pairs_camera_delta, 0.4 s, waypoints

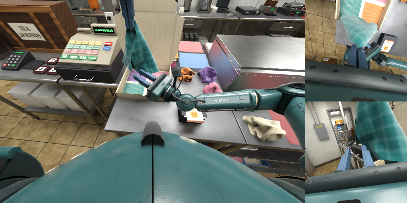R -53 -107 408, -82 -54 19, 55 -66 51, 28. L -70 -241 314, 0 62 79, 100 8 -6, 3. Base. Head 0 52. Camera 496, 0 -62 -79

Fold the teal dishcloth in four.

R: position x=-16 y=-13 z=+4 | L: rotation rx=+0.0 ry=+0.0 rz=-0.1 grip=-3 | base forward=+0 left=+0 turn_left=+0.0 | head pan=-0.2 tilt=-0.1
